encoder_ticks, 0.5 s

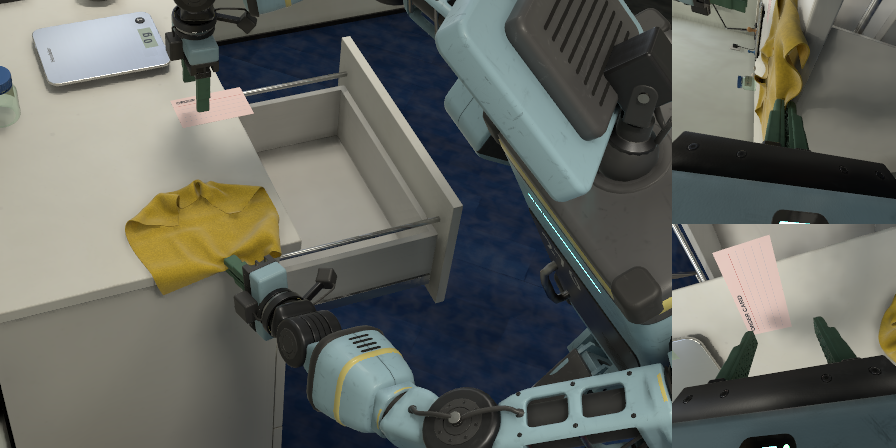R joints -33 97 49 70 97 -80 -14, 415 -687 891, 1 0 -100, 1 100 0, 71. L joints 84 -18 -98 52 -132 -4 -76, 459 -353 819, 21 -95 -21, -4 20 -98, 2. Torso joints 402. Camera 813 730 2064, -30 -64 -71, -93 37 6
1668,3149,2609,2845,3155,1139,1884,71,3003,1845,934,2641,542,1999,1189,2,402

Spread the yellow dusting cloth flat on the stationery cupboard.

1680,3174,2695,3053,3121,1062,2183,46,3004,1846,939,2646,541,2004,1186,0,400
